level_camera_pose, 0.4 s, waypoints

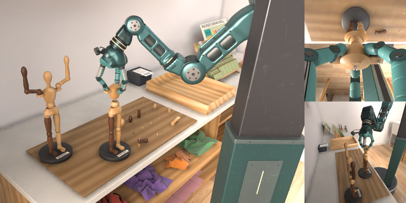R -115 480 1025, 0 100 0, 94 0 34, 36, tips 0 -25 152, 22 13 153, -25 14 152. Base. Camera 785, 3 46 89, 100 -6 0
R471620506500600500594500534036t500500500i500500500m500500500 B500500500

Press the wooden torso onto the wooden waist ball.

R471622507500600500594500535021t500509497i484496494m518490492
